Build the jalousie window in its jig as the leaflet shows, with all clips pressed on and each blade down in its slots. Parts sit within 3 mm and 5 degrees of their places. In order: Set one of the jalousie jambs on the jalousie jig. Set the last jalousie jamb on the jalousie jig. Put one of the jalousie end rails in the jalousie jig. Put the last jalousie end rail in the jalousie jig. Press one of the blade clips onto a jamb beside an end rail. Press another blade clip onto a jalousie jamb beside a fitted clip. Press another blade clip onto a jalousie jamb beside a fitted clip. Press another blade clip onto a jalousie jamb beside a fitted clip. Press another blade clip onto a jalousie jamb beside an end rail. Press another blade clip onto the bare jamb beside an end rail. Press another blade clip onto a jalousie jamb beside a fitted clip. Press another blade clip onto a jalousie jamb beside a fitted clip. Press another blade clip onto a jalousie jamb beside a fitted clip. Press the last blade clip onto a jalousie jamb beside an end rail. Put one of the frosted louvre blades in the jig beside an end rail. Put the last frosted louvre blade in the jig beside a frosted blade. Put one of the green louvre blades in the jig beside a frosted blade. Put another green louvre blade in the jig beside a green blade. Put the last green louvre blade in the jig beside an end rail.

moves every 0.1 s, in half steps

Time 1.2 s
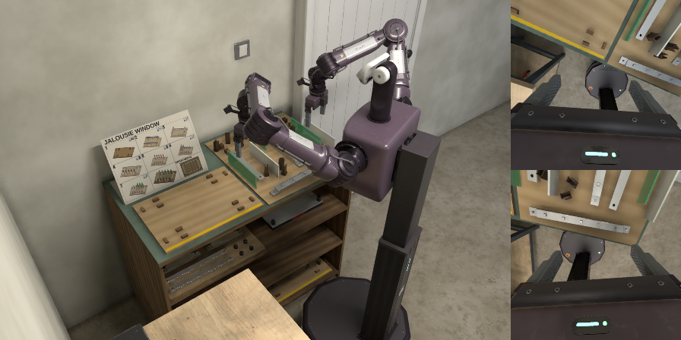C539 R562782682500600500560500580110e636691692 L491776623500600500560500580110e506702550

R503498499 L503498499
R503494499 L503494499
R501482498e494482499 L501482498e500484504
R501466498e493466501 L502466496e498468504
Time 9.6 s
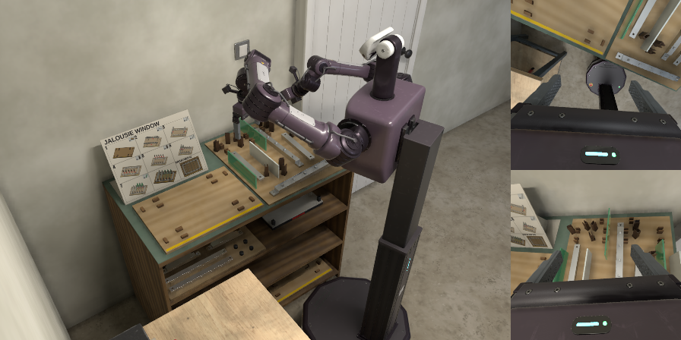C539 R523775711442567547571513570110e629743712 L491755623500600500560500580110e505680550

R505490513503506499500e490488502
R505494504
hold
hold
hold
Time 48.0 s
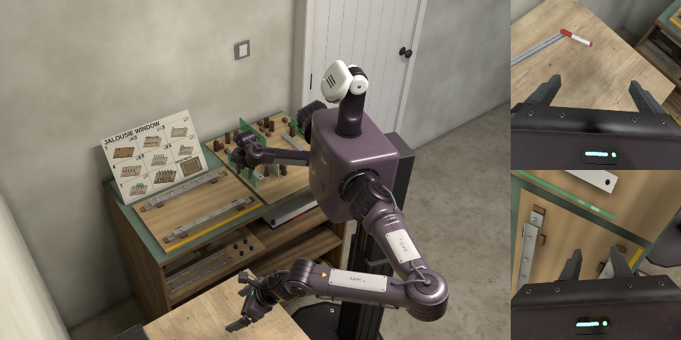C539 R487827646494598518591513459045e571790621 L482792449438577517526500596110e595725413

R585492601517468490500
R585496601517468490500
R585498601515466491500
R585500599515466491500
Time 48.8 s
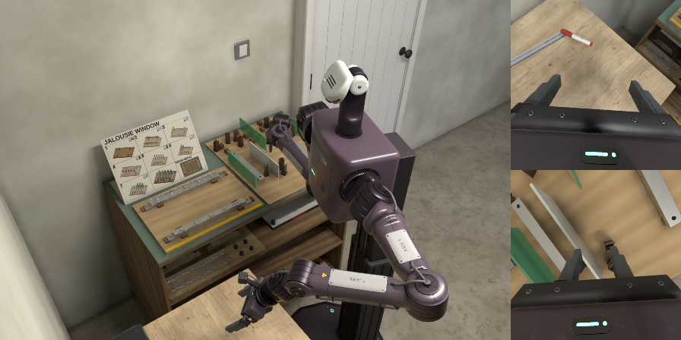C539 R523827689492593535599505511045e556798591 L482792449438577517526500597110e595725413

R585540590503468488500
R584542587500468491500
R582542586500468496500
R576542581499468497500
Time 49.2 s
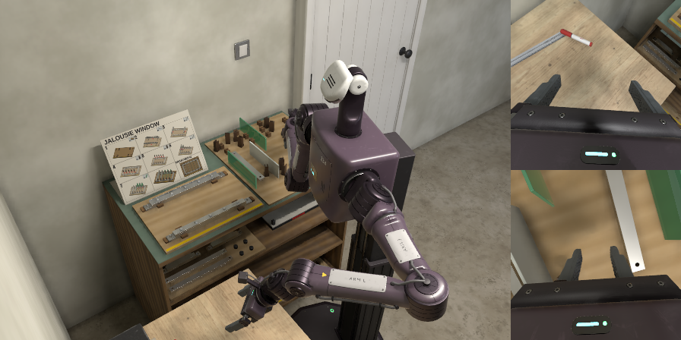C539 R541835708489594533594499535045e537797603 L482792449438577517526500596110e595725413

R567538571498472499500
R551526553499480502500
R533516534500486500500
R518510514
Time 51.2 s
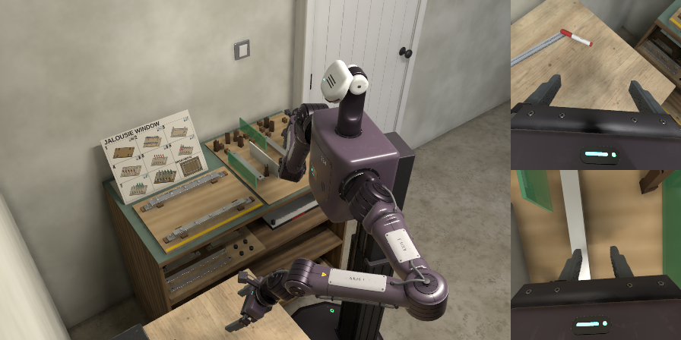C539 R538842717482594528584500554045e533794613 L482792449438577517526500597110e595725413

R448500488
R470500493500498500500
R486500496
hold
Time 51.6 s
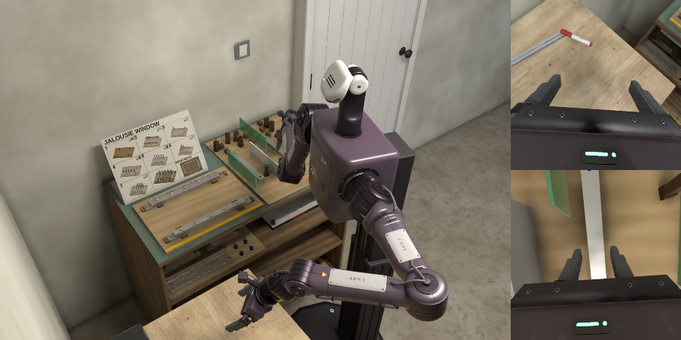C539 R529842715481594528583500556045e532795610 L482792449438577517526500596110e595725413

hold
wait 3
R500498500
hold
hold
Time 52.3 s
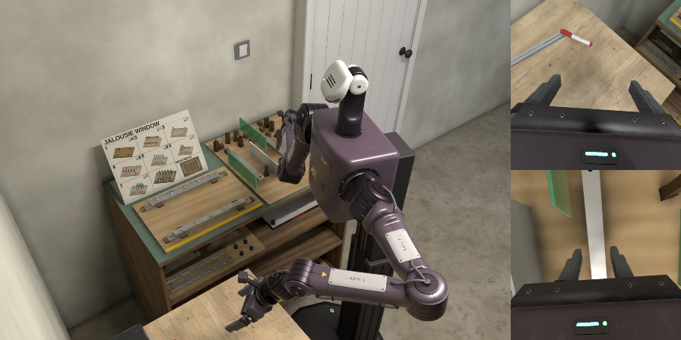C539 R529842715481594528583500556045e532795610 L482792449438577517526500596110e595725413

hold
R504514500
R504530500
R502530501
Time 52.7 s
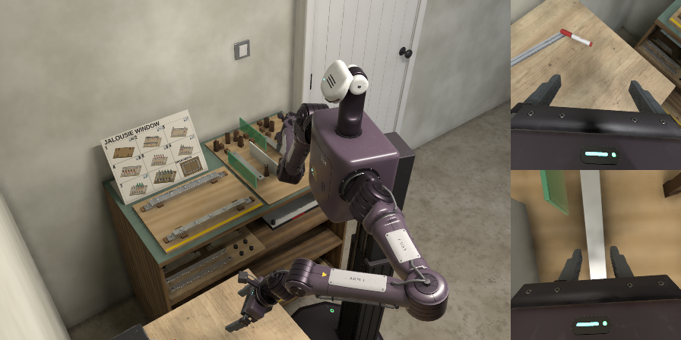C539 R529846715481594528583500556045e532794610 L482792449438577517526500596110e595725413

R502524501
R502522501
R502522501
R502514501e490496502
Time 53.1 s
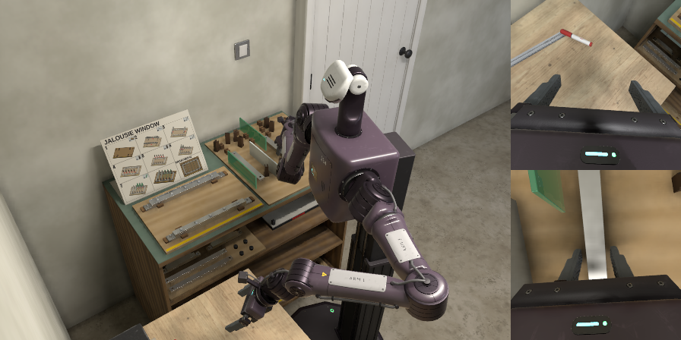C539 R529851715481594528583500556045e531794610 L482792449438577517526500596110e595725413

hold
hold
R503498499500500500460
R503498499500500500460
R502500501500500500460
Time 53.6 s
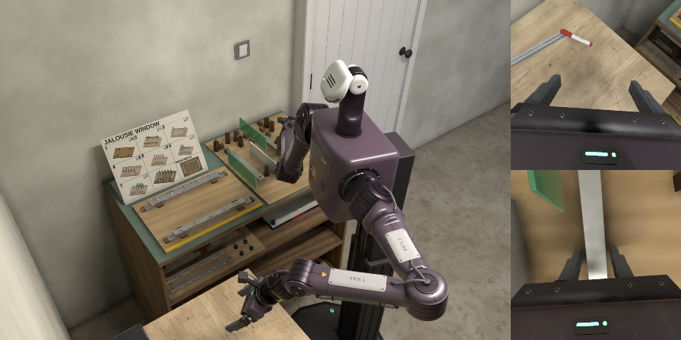C539 R529851715481594528583500556045e530794611 L482792449438577517526500596110e595725413

R502500501
R502498501500500500467
hold
R502496501
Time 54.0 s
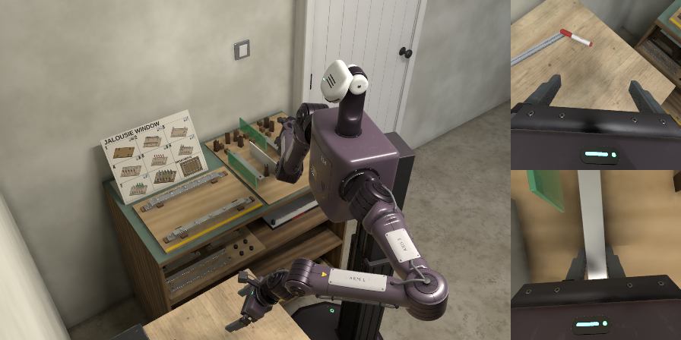C539 R529851715481594528583500556030e530794611 L482792449438577517526500596110e595725413

R502484501
R503468499
R503446499
R502426501
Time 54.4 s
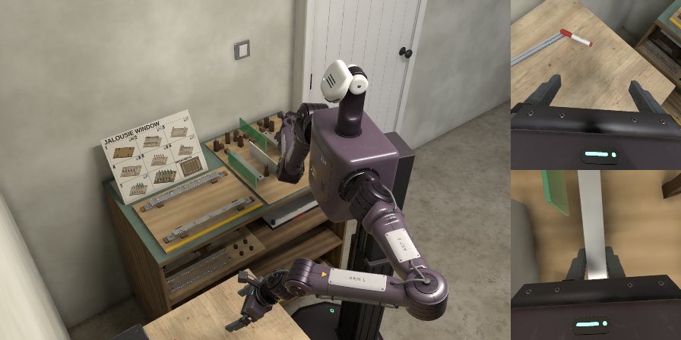C539 R529842715481594528583500556030e531794610 L482792449438577517526500597110e595725413

R502420501
R502426501
R502446501
R502466501
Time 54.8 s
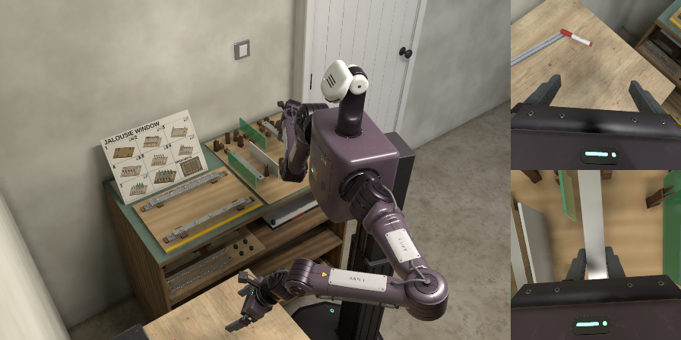C539 R529828715481594528583500556030e535795612 L482792449438577517526500596110e595725413

R502482501
hold
hold
R503500499
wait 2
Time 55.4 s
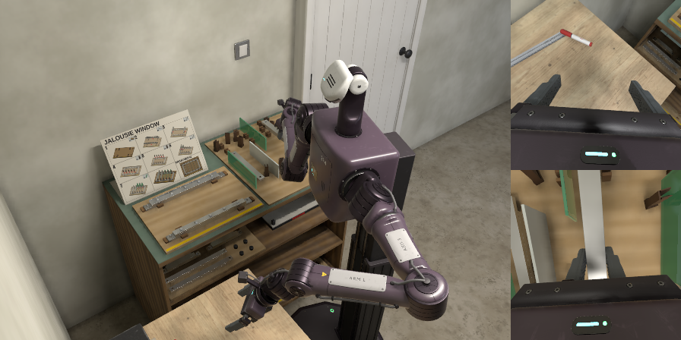C539 R529827715481594528583500556030e535795613 L482792449438577517526500596110e595725413

R489498486
R470498469
R450496450
R433496433
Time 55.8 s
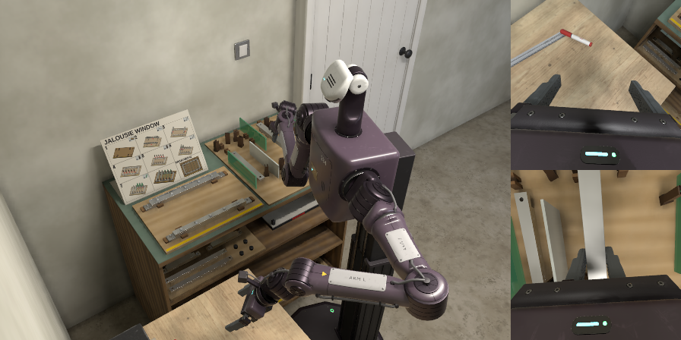C539 R521827707481594528583500556030e536796606 L482791449438577517526500597110e595725413

R423498422
R420498419501498503500
R417498420
R417500420
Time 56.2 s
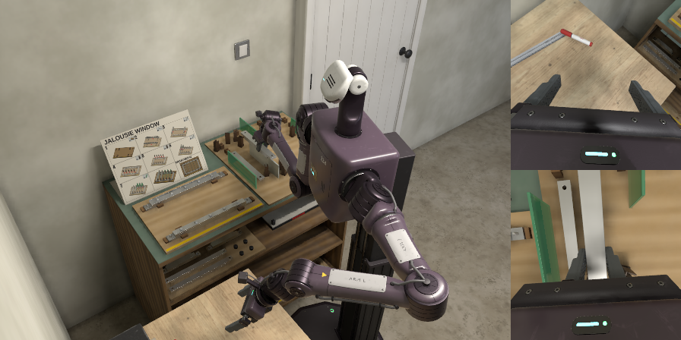C539 R502827689481594529582500557030e544798595 L482792449438577517526500597110e595725413

R417500420
R415498419
R415498421
R415500421
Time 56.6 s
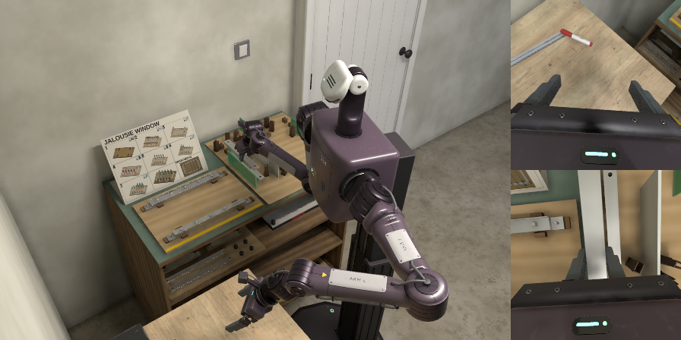C539 R485827673481594529583500557030e557798598 L482792449438577517526500596110e595725413

R417502420
R417504420
R415504421
R415504421
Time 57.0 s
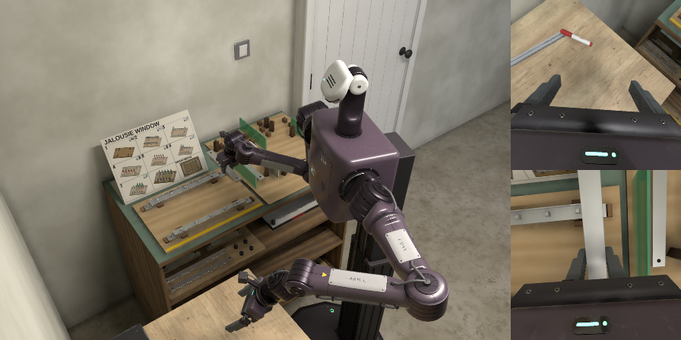C539 R463828652481594529582500557030e557796611 L482792449438577517526500596110e595725413

R415504421
R415504421
R415502421
R414500423
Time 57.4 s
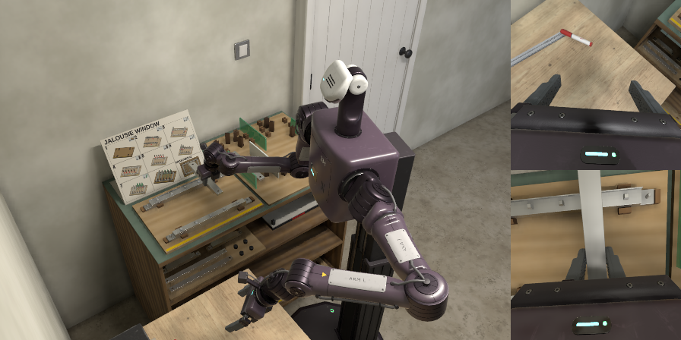C539 R444830634481594529582500557030e543794619 L482792449438577517526500597110e595725413

R414500423
R414502423
R414502423
R414500423
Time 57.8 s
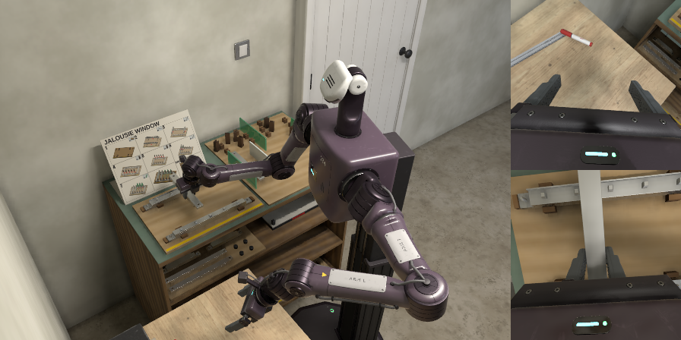C539 R425831616481594529582499557030e524791615 L482792449438577517526500597110e595725413

R414500423
R414500423
R420500428
R429500434499498502500
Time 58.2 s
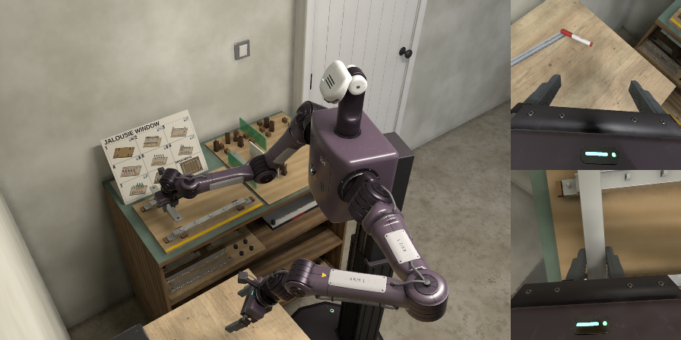C539 R409833600481594529582499557030e506784601 L482792449438577517526500597110e596725413

R447498452
R466496472
R484496491
R497496501499500502500
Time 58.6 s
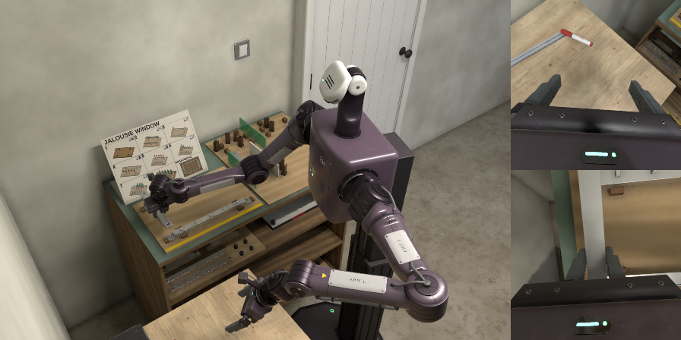C539 R400833592480594528582500557030e498778593 L482792449438577517526500596110e596725413

hold
hold
hold
hold
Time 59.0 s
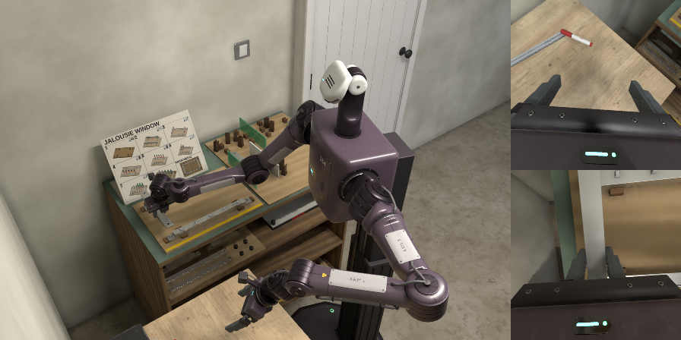C539 R400833592480594528582501557030e498778593 L482792449438577517526500596110e596725413

R500498504
hold
R502496505
hold
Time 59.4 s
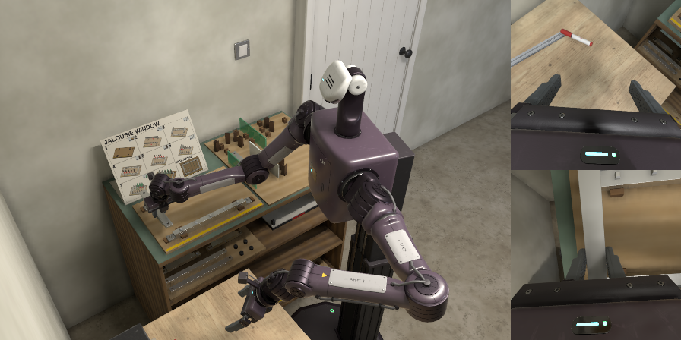C539 R400833593480594528582501557030e498778593 L482792449438577517526500596110e596725413

hold
hold
R504524502496502498500
R504550502493502495500
R503550499495500496500
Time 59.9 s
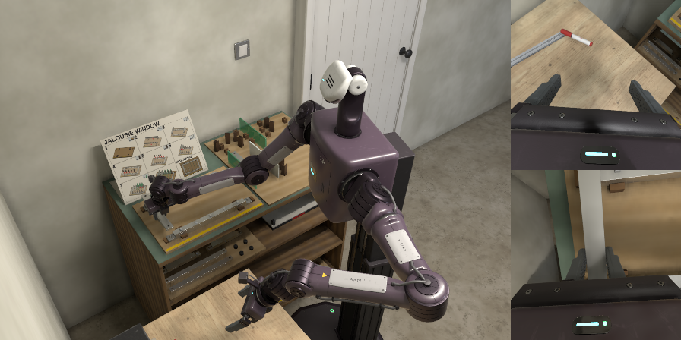C539 R400838593482595526583500556030e497777591 L482792449438577517526500597110e596725413

R502538501
R504528502
R504518502
R504512502
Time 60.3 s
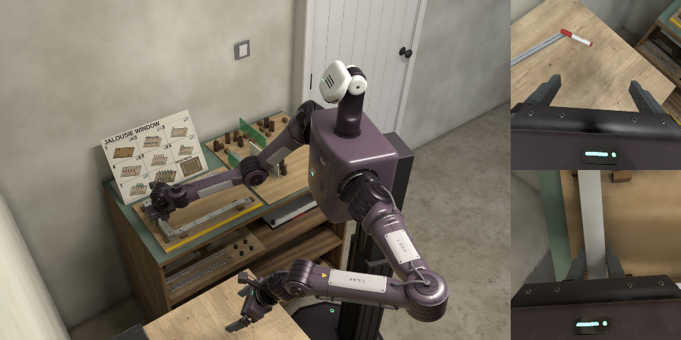C539 R400846593482595525582500557030e497776589 L482792449438577517526500596110e596725413

R503508503
R500504504
R500502504
R502506505
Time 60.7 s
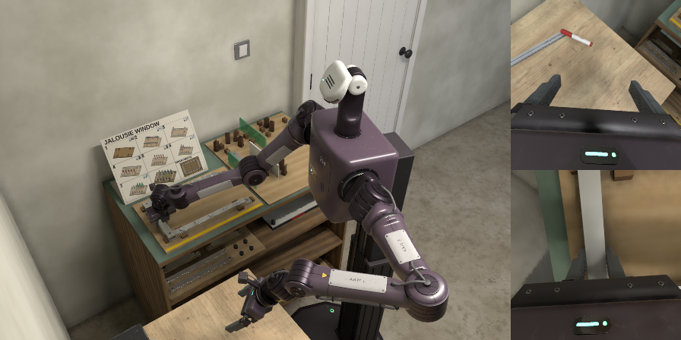C539 R400848593482595525582500557030e496775589 L482792449438577517526500596110e596725413

R503508503501500503500
R503510503503500503500
R504512502505500504500
hold
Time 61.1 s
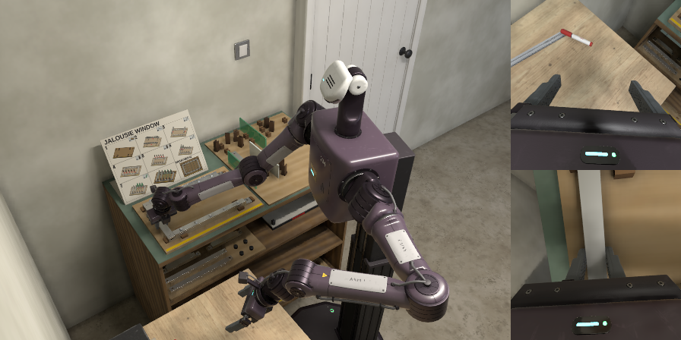C539 R400850593481594527582500557030e496776588 L482792449438577517526500596110e596725413

hold
hold
R505500502500500500514
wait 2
R503500503
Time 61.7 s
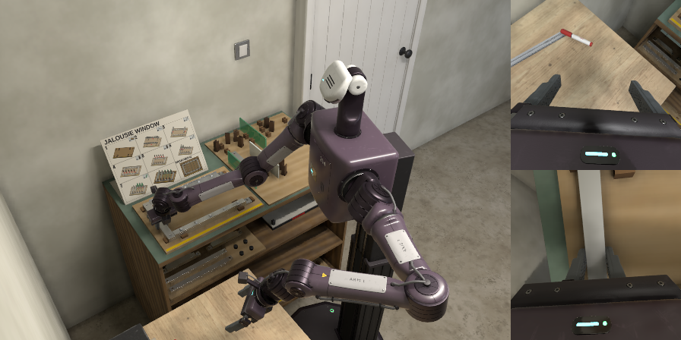C539 R400850593480594528582500557034e497776588 L482792449438577517526500596110e596725413

hold
hold
hold
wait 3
R505498502
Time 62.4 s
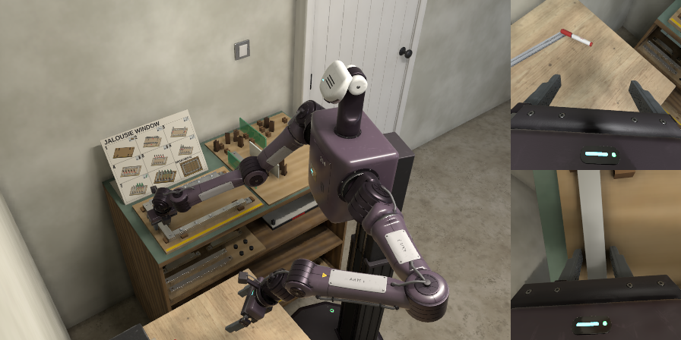C539 R400850593480594528582500557044e497776588 L482792449438577517526500596110e596725413

hold
hold
hold
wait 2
Re496498509
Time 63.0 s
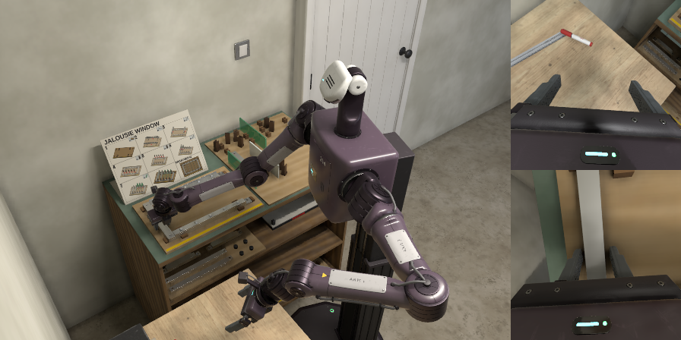C539 R400850593480594528582500557044e497776589 L482792449438577517526500596110e596725413

R501486503
R503468503
R504456511497500512500
R502452529495498531500
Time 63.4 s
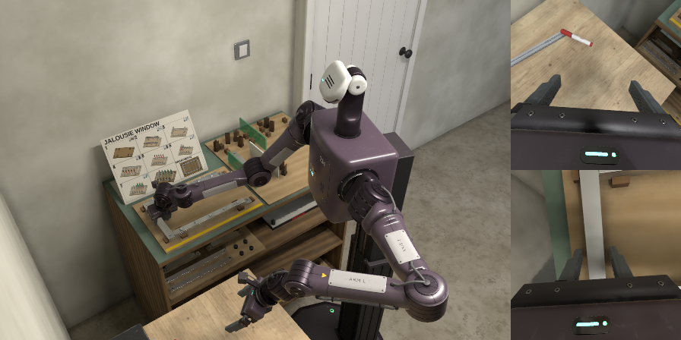C539 R400843594474593527582507557044e500780592 L482792449438577517526500596110e596725413

R509458554495494541500
R518468578497490542500e599558543
R533476598499488528500e588542539
R547478608498486505500e563524526
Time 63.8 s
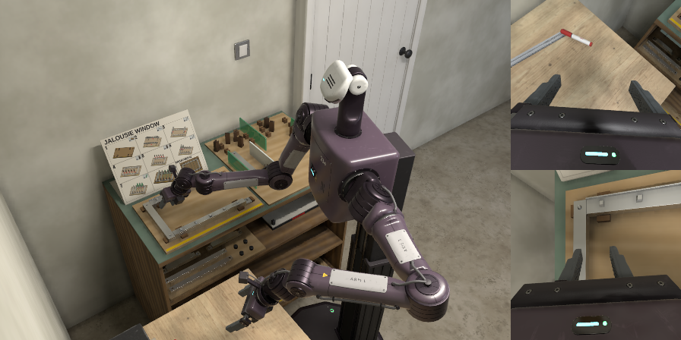C539 R406836612451584521573527563044e521792602 L482791449438576517526500596110e596725413

R557480608499486488500e542514514
R568480604499486482500e532512507
R575482592495486476500
R578484576492488464500
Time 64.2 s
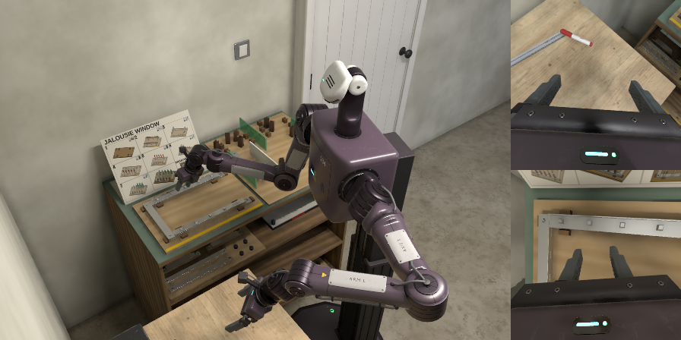C539 R421832633463592514569518570044e529795603 L482792449438577517526500596110e595725413

R568488554487490455500
R552490536483494449500
R538494519483496453500
R524496510488498467500
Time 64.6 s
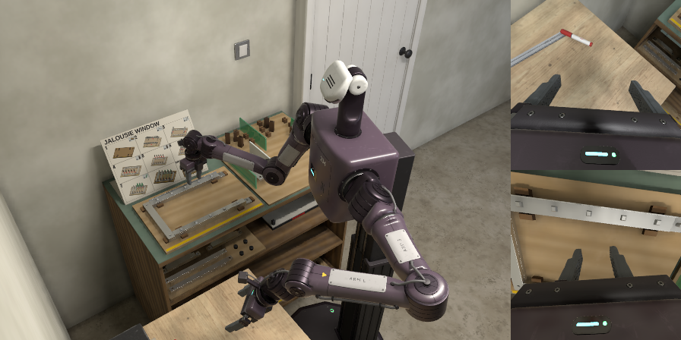C539 R431830640492600503569504573044e519791606 L482792449438577517526500596110e595725413

R515496505493500482500
R510496502497500492500
hold
hold
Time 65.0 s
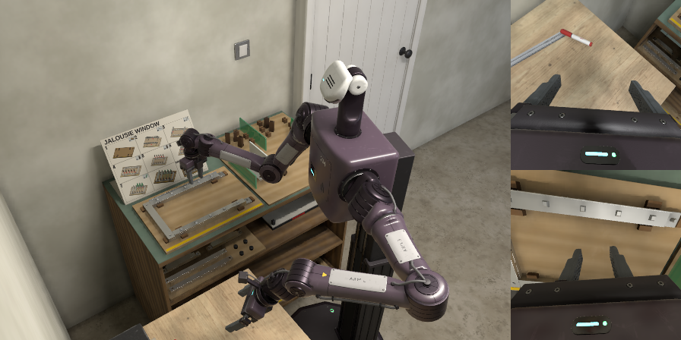C539 R433830641501600500569500573044e516789608 L482792449438577517526500596110e596726413

R500498500
hold
hold
R500500500
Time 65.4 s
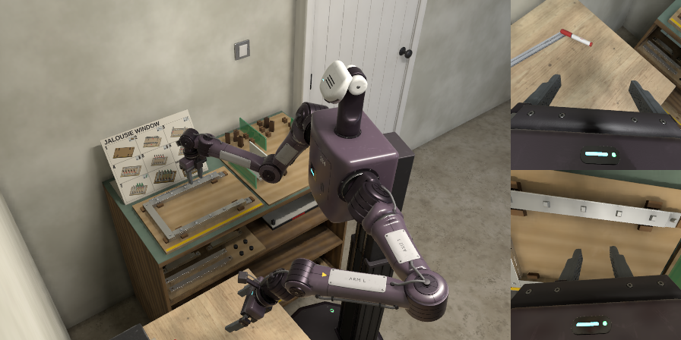C539 R432830641501600500569500573044e516789608 L482792449438577517526500596110e595725413

R501500498
hold
hold
hold
B496498497
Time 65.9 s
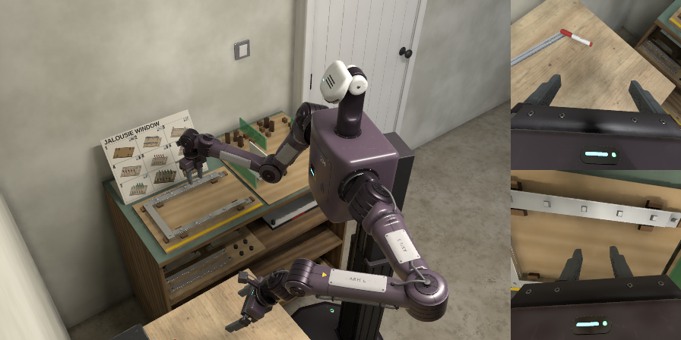C539 R432830640501600500569500573044e515789608 L482792449438577517526500596110e595726413

B486494488
B472489476
B460484465
B452480459
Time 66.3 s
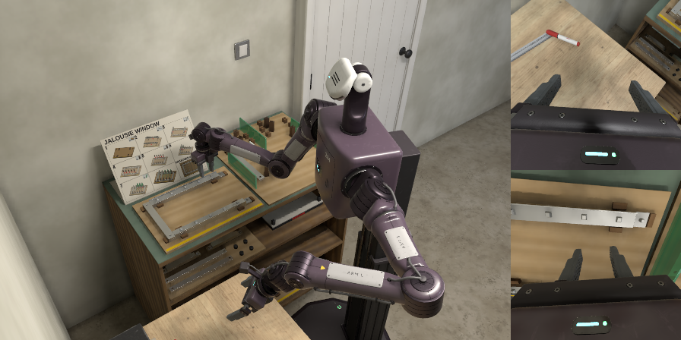C539 R448830656501600500573499568044e530789619 L485792462440577522533499594110e597726419

B450480457
B453481459
B461485466
B473489477
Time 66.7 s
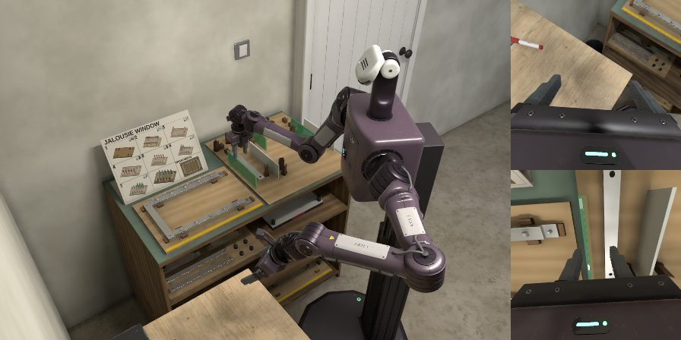C539 R483830687500600499581501558044e557789638 L495791490442576528544500590110e598725431

B488495490
hold
hold
hold
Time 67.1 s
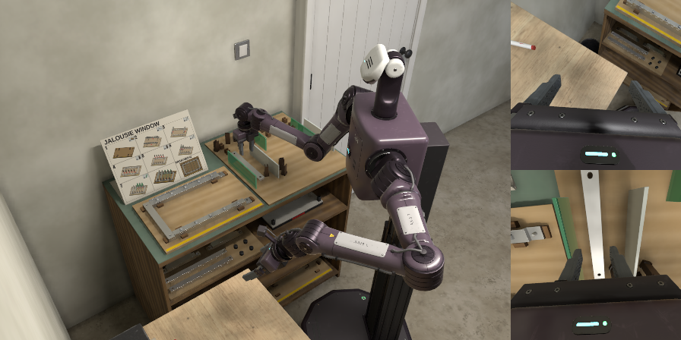C539 R487830689500600499582500557044e561789640 L496792492443577529546500589110e599725433

hold
hold
R507498503
hold
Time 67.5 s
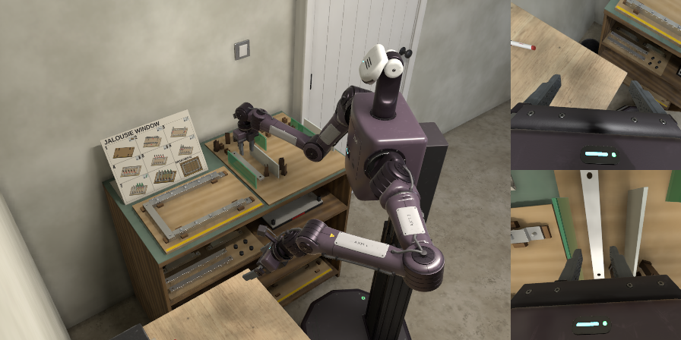C539 R487830689500600499582500557044e561789640 L496791492443576529546500589110e600726433

hold
hold
R500534500
R500566500502500501500
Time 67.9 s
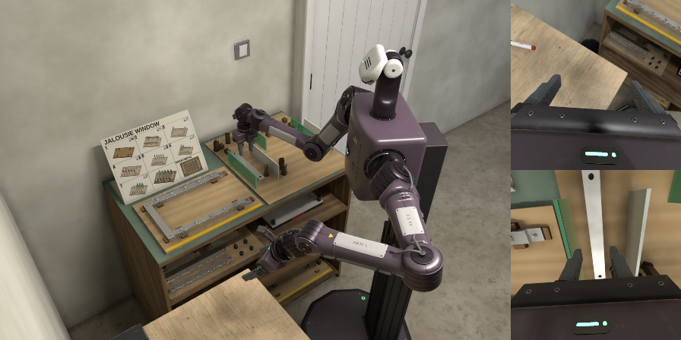C539 R486833689501600500582500557044e561789640 L496792492443577530546500589110e599725433

R502570501
R502558501
R502546501
R500536500
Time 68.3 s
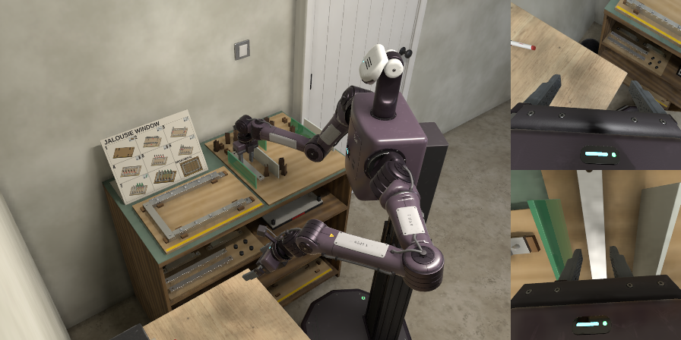C539 R486846689501600500582499557044e562789640 L496791492443577529546500589110e599725433

R502528501
R503522499
R503512499
R503504499
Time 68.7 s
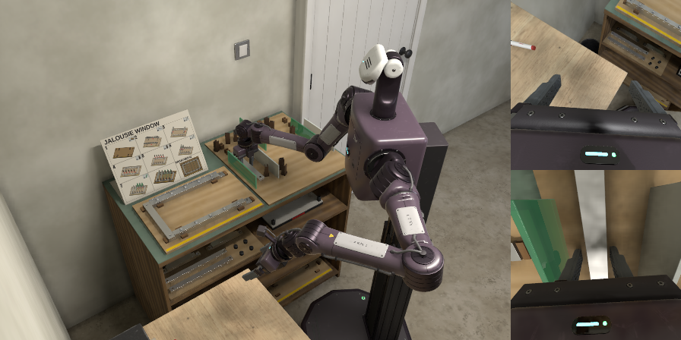C539 R486852689501600500582499557044e562789640 L496792492443577529546500589110e599726433

hold
R502498501499500502460
R502498501499500502460
R502498501500500500460
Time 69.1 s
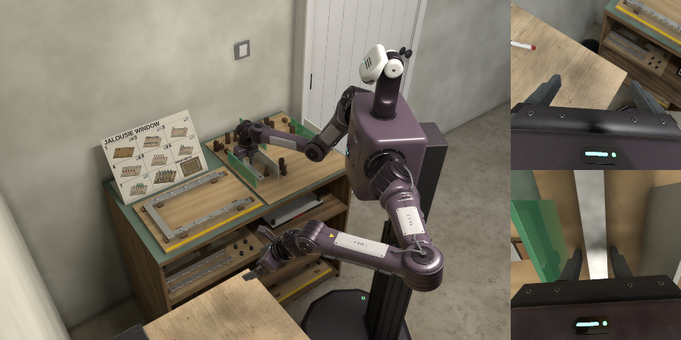C539 R486852689500600500582500557044e562789640 L496792492443577529546500589110e599726433

hold
R502498501500500500469
hold
R503496499
R503484499
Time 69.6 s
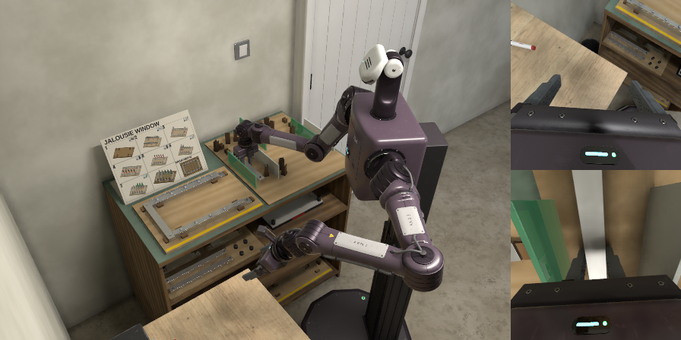C539 R486852689500600500582500557030e562789640 L496792492443577529546500589110e599726433

R502468501
R502448501
R503430499
R503424499
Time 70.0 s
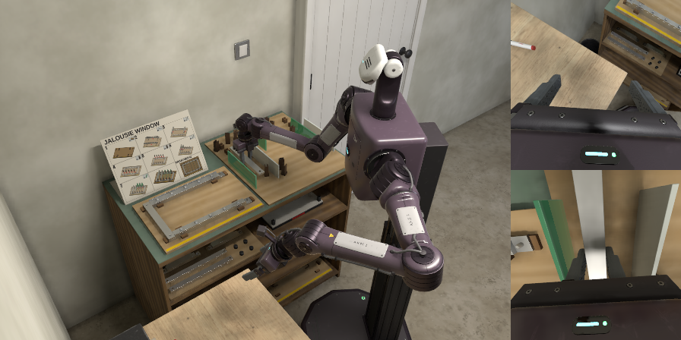C539 R486842689500600500582500557030e562789640 L496792492443577529546500589110e599726433

R502430501
R502446501
R500464500
R500482500
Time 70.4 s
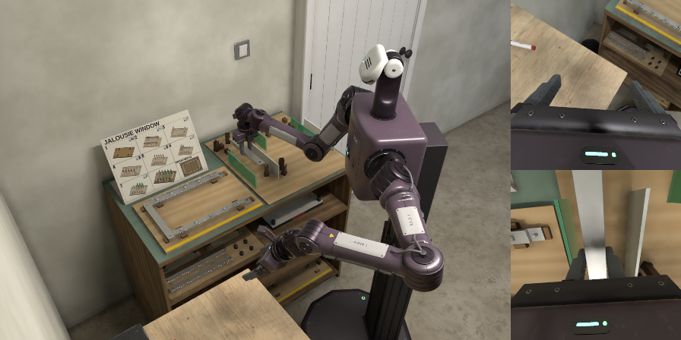C539 R486830689500600500582500557030e561789640 L496792492443577529546500589110e599726433

hold
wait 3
R504498500
hold
hold
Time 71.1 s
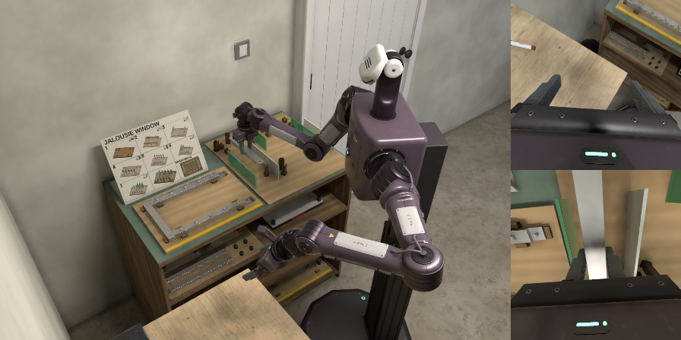C539 R486829689500600500582500557030e561789640 L496792492443577529546500589110e599726433

hold
R493488486504500506500
R481478470507500514500
R467472446509500519500
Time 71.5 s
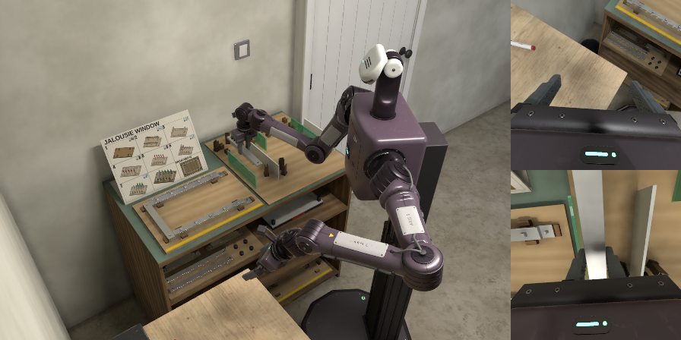C539 R484827686495600503582502557030e563790638 L496792492443577529546500589110e599726433

R456472426510500522500
R457492409504500515500
R465518400498498504500
R475536404493500490500
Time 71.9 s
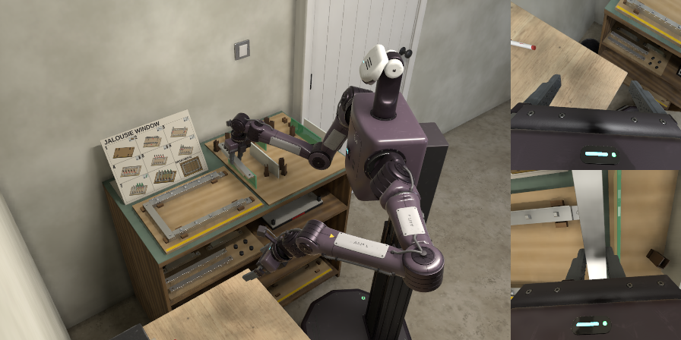C539 R474827664486599506582508557030e565792632 L496792492443577530546500589110e599725433

R485540415489500480500
R494530438491500481500
R500518461493500486500
R504506482497500492500
